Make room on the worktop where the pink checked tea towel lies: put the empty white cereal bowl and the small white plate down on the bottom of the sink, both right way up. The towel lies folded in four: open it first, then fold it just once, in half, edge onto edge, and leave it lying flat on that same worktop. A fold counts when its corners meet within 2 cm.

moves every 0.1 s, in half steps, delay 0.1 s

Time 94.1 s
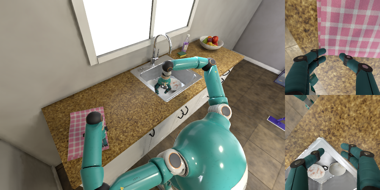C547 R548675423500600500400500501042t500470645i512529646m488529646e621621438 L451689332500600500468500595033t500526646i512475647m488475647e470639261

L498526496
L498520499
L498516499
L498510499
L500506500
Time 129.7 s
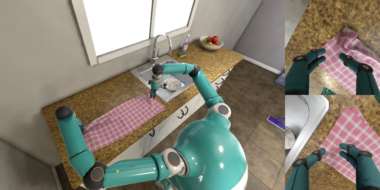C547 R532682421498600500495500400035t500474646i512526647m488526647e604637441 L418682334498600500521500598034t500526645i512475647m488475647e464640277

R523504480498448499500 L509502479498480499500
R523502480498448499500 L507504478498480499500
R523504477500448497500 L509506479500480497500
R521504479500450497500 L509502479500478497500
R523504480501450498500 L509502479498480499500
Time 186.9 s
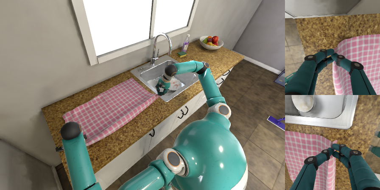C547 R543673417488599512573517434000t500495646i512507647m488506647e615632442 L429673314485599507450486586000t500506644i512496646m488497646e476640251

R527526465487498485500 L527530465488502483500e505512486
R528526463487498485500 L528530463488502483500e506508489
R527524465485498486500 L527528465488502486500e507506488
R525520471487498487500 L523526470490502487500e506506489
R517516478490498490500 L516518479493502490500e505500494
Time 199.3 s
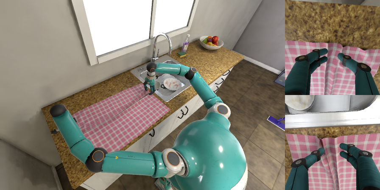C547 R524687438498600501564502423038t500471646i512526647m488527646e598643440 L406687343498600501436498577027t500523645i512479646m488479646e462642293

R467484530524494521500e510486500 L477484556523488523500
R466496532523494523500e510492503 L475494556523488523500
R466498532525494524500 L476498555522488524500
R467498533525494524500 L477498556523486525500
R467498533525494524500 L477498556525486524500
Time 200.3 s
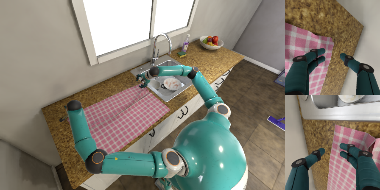C547 R504683456457581540558559444038t500472646i512526647m488527646e603642442 L392683374452580534435441548037t500528645i512474647m488474647e461643292

R486532515 L490532520508498506500
R491532508 L494530508
R496526505e497506500 L496526502
R500518503 L499518502
R500510500 L499512502
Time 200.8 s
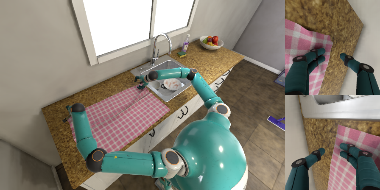C547 R501691459453577544557564448038t500472646i512526647m488527646e603647443 L389691378448577537437436544037t500528645i512474647m488474647e460647294

R500508500 L500508500
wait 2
Li500499500
R500502500 L500504500
R500504500
L500504500m500499500
Li500498500m500498500
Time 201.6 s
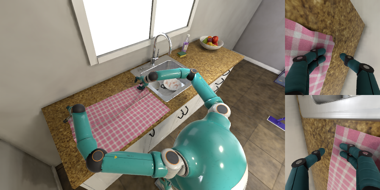C547 R501692459453577543556564448037t500472646i512525646m488526646e603647443 L389692378448577537437436544035t500528645i512475646m488475646e460647294

Ri500501500
Li500497500
R498502503i500502500 L499502502m500497500
R493502510 L494502505
R485502516 L490504510i500496501
R479502521i500502501 L486504515m500497501
R474502528502500501500m500502501 L484504518
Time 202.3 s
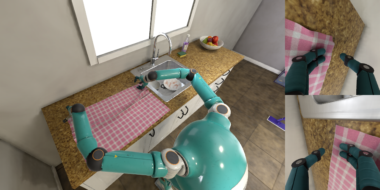C547 R499692461453577543557564448037t500472646i512526646m488526646e600648442 L388692379448577537437436544036t500528645i512474646m488474646e460648297

R471502531 L483504519
R473502529i500502501 L480504520
R471504531 L480504520i500497501
R471504531 L481504521
R471504531 L481504521
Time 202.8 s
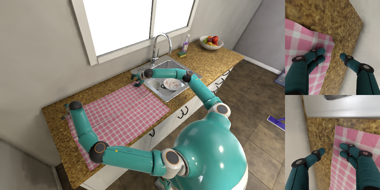C547 R492692469453577544556564448037t500472646i512526647m488526647e593650439 L383692384448577537437436544037t500528645i512473646m488473646e461650306

R473504529 L483504519i500497501m500498501
R475504526 L485504516
R481504521i500503500 L487506513
R490504513 L491506508
hold
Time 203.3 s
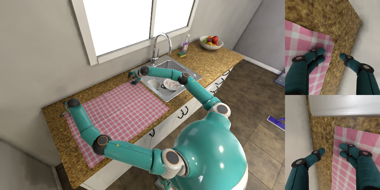C547 R486692475453577544556564448037t500472646i512526647m488526647e587652436 L380692388448577537437436544037t500528645i512473646m488473647e461651312

hold
Rm500502500
R497500500 L499500502
R501476498 L500478500
R507452490498500499500 L504454491498500499500i500497501
R526446472490502493500i500499500m500499500 L518446466492504491500i500501500m500501500
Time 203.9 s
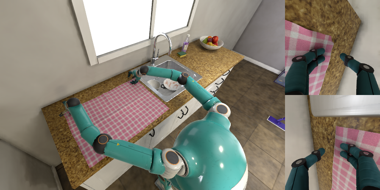C547 R486689476453577544556564448039t500472646i512528647m488528647e587649436 L380689388448577537437436544039t500528645i512471647m488472647e462649312

R546458452482504484500 L533458444485510483500
R555478444477506477500i500498500e517464501 L538478431479512479500i500503499e500468467
R557496443475506476500e514470501 L539496429475512476500m500501499
R559504442474506475500 L542502429475514473500
R561506441474508475500 L542504429475514473500
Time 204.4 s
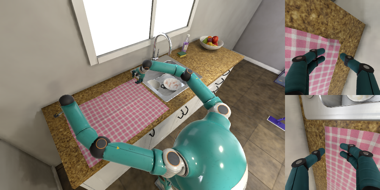C547 R498682464467589532562546437038t500472646i512527647m488527647e591642436 L388682373463589528433454558037t500528645i512473647m488473647e462643305

R559502439474508475500 L540504428477512475500
R558504441473506477500 L539504429477512475500
R561504441473506477500 L540502428475514473500
R558506444475506476500 L539504432475514476500
R550504450479504479500e508496503 L532504442479510479500
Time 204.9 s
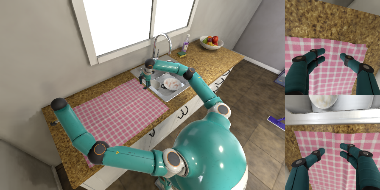C547 R517683445491599509564512425038t500472646i512526647m488527647e595641438 L402683351491599508434488574037t500528645i512474646m488473646e462641298

R538504464482504484500e503496502 L524504455485508483500
R520502480490504490500 L514502475492504491500
hold
R500500497498500499500 L500500500498500499500
R500500500
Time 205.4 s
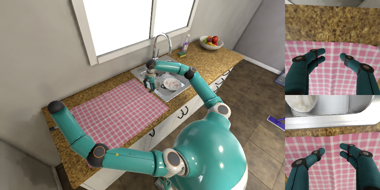C547 R524683438501600499563498422038t500472646i512526647m488527647e596641439 L406683343501600499437502578037t500528645i512474646m488473646e462641297

hold
R500502500 L500504500
R500516500 L501518498
R499532502 L501532498
R499542502 L500542500
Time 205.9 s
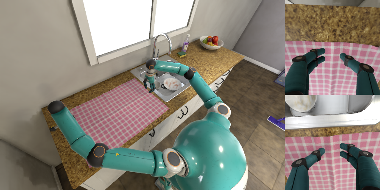C547 R524686438502600499563498422038t500472646i512526647m488527647e596643439 L407686342501600498437502578037t500528645i512474646m488473646e461642296

R499544502 L501544498
R499536502 L501536498
R500524500 L500524500
R500514500 L500514500
R500508500 L500508500
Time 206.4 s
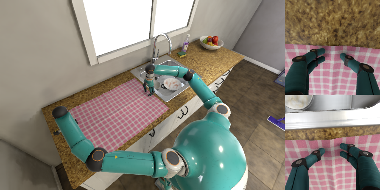C547 R523695439502600498563498422038t500472646i512526647m488527647e596647440 L407695342501600498437502578037t500528645i512474646m488473646e461645294

R500504500
hold
Rt500501499
hold
Rt500505500i500496500m500496500 Lt500497500i500504500m500504500
Ri500495500m500495500 Lt500496500
Rt500504500m500495500 Li500504500m500504500
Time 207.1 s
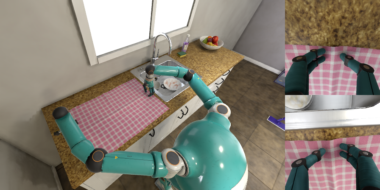C547 R524695439502600498563498422032t500475646i512524646m488524647e596647441 L407695342501600499437502578033t500526645i512476646m488476646e461645293

Rt500505500i500495500m500495500 Lt500496500i500504500m500504500
Rt500505500i500495500m500495500 Lt500496500i500504500m500504500
Rt500505500m500495500 Li500504500m500504500
Rt500505500i500496500m500495500 Lt500496500i500504500m500504500
Rt500505500i500496500m500495500 Li500504500m500504500
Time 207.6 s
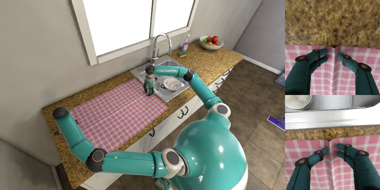C547 R523695439501600499563498422020t500481646i512518646m488518647e596647441 L407695342501600499437502578023t500521645i512481646m488481646e461645293

Rt500505500i500496500m500495500 Lt500497501i500504501m500504501
Rt500505500i500496500m500495500 Lt500497501i500504501m500504501
Rt500505500i500496501m500495500 Lt500497500i500504500m500505500
Rt500505500i500496501m500494500 Lt500495500i500505500m500506500
Rt500505500i500496500m500494500 Lt500495500i500505500m500506500
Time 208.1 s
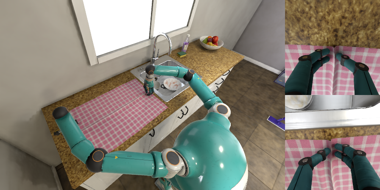C547 R524695439501600499563498422009t500487646i512513647m488512647e597647441 L407695342501600499437502578014t500517645i512486647m488486647e461645293

Rt500505500i500495500m500494500 Li500505500m500506500
Rt500506500i500495500m500494500 Lt500496500i500505500m500506499
Rt500506500i500495500m500494500 Lt500496500i500505500m500506499
Rt500507499i500494500m500493499 Lt500496500i500505500m500505500
Rt500502499i500494500 Lt500496500i500505500m500505500
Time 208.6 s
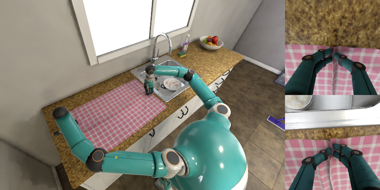C547 R523695439501600499563498422000t500491647i512508647m488506648e596647441 L407695342501600499437502578001t500512645i512492647m488494647e461645293

Ri500493499m500497498 Lt500501500i500506500m500505500
Rt500510496i500493497m500492497 Lt500500499i500506499m500505499
Rt500522489i500486492m500485492 Lt500497499i500502499m500503499
Rt500531482i500479488m500477488 Lt500486494i500509495m500510495
Rt500532480i500477487m500475486 Lt500476488i500516491m500517490
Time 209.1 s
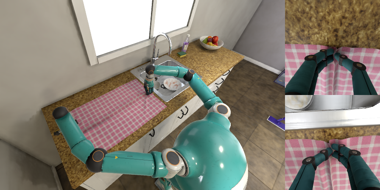C547 R523695439501600499563498422000t500492646i512505647m488504647e596647441 L407695342501600499437502578000t500513646i512495647m488497647e461645293

Ri500478487m500476486 Lt500469482i500522487m500523486
hold
Lt500471483
hold
hold
R500492500 L498492499
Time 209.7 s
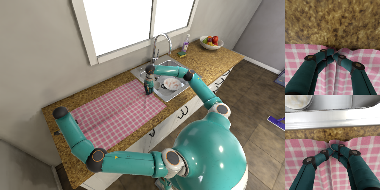C547 R523695439501600499563498422000t500493646i512504646m488503647e597647441 L407695342501600499437502578000t500509645i512496646m488498646e461645293

R500478500 L498478499
R500462500 L500462500
R500454500e499474492 L501452498
R500450500e496466489 L500450500
R502452501 L499454502
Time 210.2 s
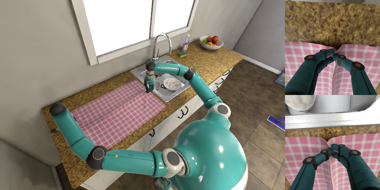C547 R523686439501600498563498422000t500493646i512504646m488503647e596643439 L407686342501600499437502578000t500509645i512497646m488498646e461642295

R500460500 L500460500
R500470500 L500468500
R500484500 L500484500
R500494500
hold
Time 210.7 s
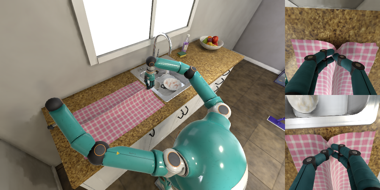C547 R523678439502600498563498422000t500493646i512504646m488503647e595638437 L407678342502600498437502578000t500509645i512497646m488498646e462639299

hold
L500500500
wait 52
R506476492506500505500 L506476492506500505500
R513452483513500510500 L512450484513500510500
R522428474518500516500 L519428475519500515500
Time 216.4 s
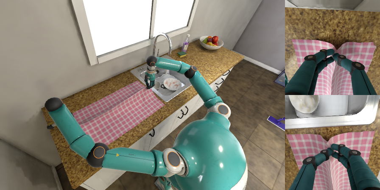C547 R524675438499600502563502422000t500493646i512504646m488503647e596637437 L407675342499600502437498578000t500509645i512497646m488498646e463638296

R525416471521500519500 L523416470522500517500
R525412471522500517500e539448492 L523412470522500517500
R524414468522500517500e537448488 L523412470522500517500
R529416462522500517500e535454487 L530416465524500518500
R536420457522500517500e535458487 L536422457524500518500
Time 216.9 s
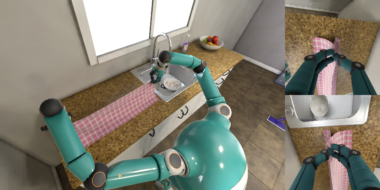C547 R530652430482596522560529426000t500494646i512504646m488503647e607625437 L413652334482596522440472575000t500509645i512497646m488498646e466634276

R542430449522500517500e538460486 L540430448522500517500
R545442441521500516500e537462485 L544442443521500516500
R551458436519500515500 L550456438519500515500
R555470431517500513500 L554470433517500513500
R558482428514500511500 L556482430514500511500
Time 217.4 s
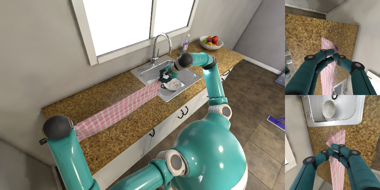C547 R544635413466584542553554435000t500494646i512504646m488503647e618613432 L427634317465584542447446565000t500509645i512497646m488498646e476639251

R558490428511500509500 L556490427514502508500
R558494428511500509500e523466477 L556496427512502507500
R558496428511500509500 L557498425511500509500
R559496427511500509500 L559496427511500509500
R556496430511500509500 L556496430511502509500
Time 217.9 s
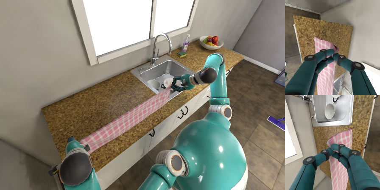C547 R559633395459575551548566442000t500494646i512504646m488504647e623605427 L442632299458575551452434558000t500509645i512497646m488498646e487648235

R548496441510500507500 L546498440510502507500
R537498455506500505500 L536500452508500503500
R521500476 L519500475504500501500
Re508492493
hold
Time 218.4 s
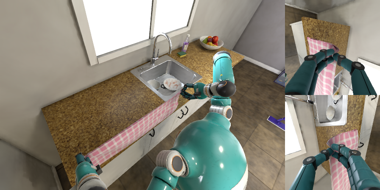C547 R569632383455569556544572446000t500494646i512504646m488504647e624597419 L452632287455569556456428554000t500509645i512497646m488498646e498657226

hold
hold
hold
hold
hold
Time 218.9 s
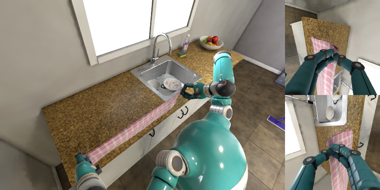C547 R569632383455570556544572446000t500494646i512504646m488504647e625597419 L451632288455570556456428554000t500509645i512497646m488498646e498657226

hold
hold
hold
hold
hold
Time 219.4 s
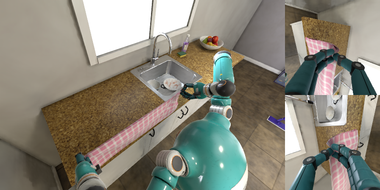C547 R568632383455570556544572446000t500494646i512504646m488504647e625597419 L451632288455570556456428554000t500509645i512497646m488498646e498657226

hold
hold
hold
hold
hold
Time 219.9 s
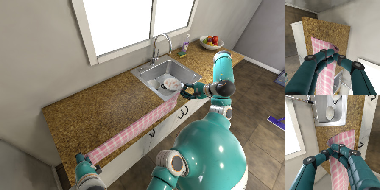C547 R568632383455570556544572446000t500494646i512504646m488504647e625597419 L451632288455570556456428554000t500509645i512497646m488498646e498657226

hold
hold
hold
hold
hold
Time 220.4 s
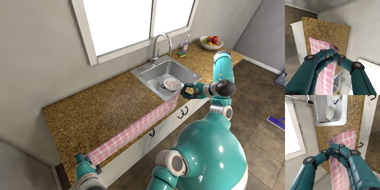C547 R568632383455570556544572446000t500494646i512504646m488504647e625597419 L451632288455570556456428554000t500509645i512497646m488498646e498657226

hold
hold
hold
hold
hold
